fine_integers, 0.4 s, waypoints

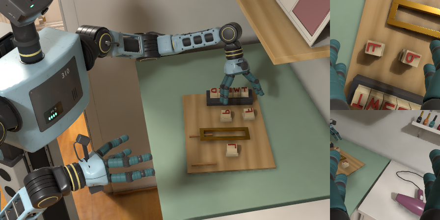R 466 -136 361, 53 85 -7, 83 -49 28, 112, tips 19 -66 131, 19 66 131, -19 66 131, -19 -66 131. L 464 498 101, 32 -31 -90, -70 -71 0, 112, tips 19 66 131, 19 -66 131, -19 -66 131, -19 66 131. Base. Camera 996 -805 1141, -43 66 -61, 87 49 -8
46571,-13576,36090,-15929,-12040,-17392,11170,1857,-6584,13116,1857,6572,13121,-1857,6572,13121,-1857,-6569,13122,46439,49802,10078,26855,-11040,6333,11170,1858,6594,13128,1857,-6636,13107,-1857,-6626,13094,-1857,6635,13083,0,0,0

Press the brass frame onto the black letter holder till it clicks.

46526,-13620,36100,-15909,-12041,-17398,11170,1857,-6583,13117,1857,6567,13123,-1857,6567,13123,-1857,-6567,13123,46155,44036,9570,20567,-20995,2798,11170,1858,6596,13129,1857,-6634,13110,-1857,-6641,13089,-1857,6643,13082,-17,5,-1
